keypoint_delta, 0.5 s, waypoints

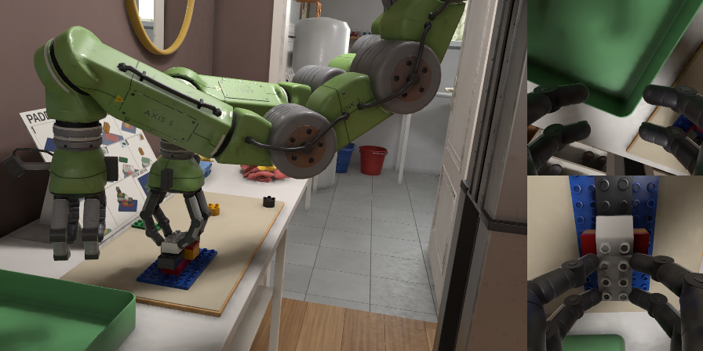R -137 352 834, -1 100 0, 97 1 -23, 25, tips 19 -21 146, 18 20 145, -18 20 145, -18 -21 146. L -231 298 633, 0 100 0, -21 0 98, 42, tips 19 29 131, 18 -29 131, -18 -29 131, -18 29 131. Base. Camera 433, 2 26 96, 100 -6 0

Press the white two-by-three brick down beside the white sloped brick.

R503515502515500499485500505t500527487i500464482m500463481r500538479 L500499500500501505501501496t500499500i500500500m500499500r500500500 B500500500
